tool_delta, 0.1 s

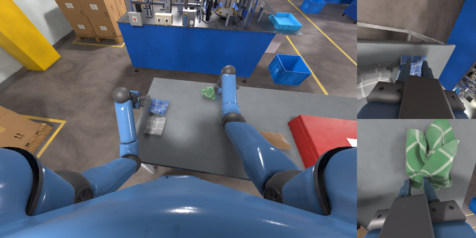R 286 658 605, 1 100 9, 13 -9 99, 36. L -238 592 493, 8 85 52, 11 -53 84, 30. Base. Head 0 58. Camera 1482, 0 85 53, 100 0 0

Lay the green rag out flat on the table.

R500500502 L500500500 B500500500
